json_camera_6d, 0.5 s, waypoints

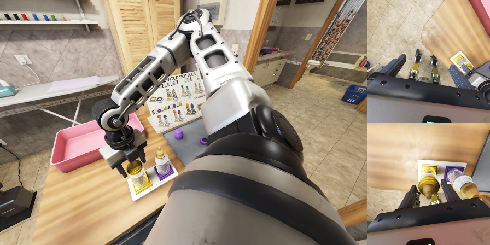R -167 146 411, 0 78 62, 65 -47 60, 60. L -341 133 157, 0 78 62, 45 -56 70, 110. Base. Head -63 39. Camera 506, 0 -78 -62
{"right": {"position": [-0.167, 0.146, 0.411], "rotation": [-0.760, -0.406, 0.507, 0.650, -0.472, 0.596], "gripper": 0.060}, "left": {"position": [-0.341, 0.133, 0.157], "rotation": [-0.891, -0.284, 0.353, 0.453, -0.557, 0.696], "gripper": 0.110}, "base": [0.000, 0.000, 0.000], "head": [-1.099, 0.674]}

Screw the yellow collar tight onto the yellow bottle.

{"right": {"position": [-0.167, 0.146, 0.411], "rotation": [-0.952, -0.192, 0.240, 0.308, -0.591, 0.746], "gripper": 0.050}, "left": {"position": [-0.341, 0.133, 0.157], "rotation": [-0.891, -0.284, 0.353, 0.453, -0.557, 0.696], "gripper": 0.110}, "base": [0.000, 0.000, 0.000], "head": [-1.098, 0.674]}
